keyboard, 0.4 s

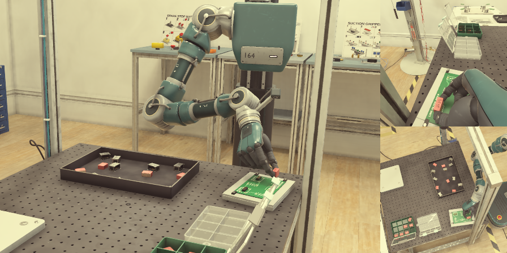R 229 411 1136, 54 79 -29, -47 0 -88, 9, tips 15 31 124, 16 65 125, 6 45 63, -11 42 56, -22 42 51. Base. Camera 1205, 1 26 97, 100 -3 0

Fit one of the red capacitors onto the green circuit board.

> f1 e1 l1 x9
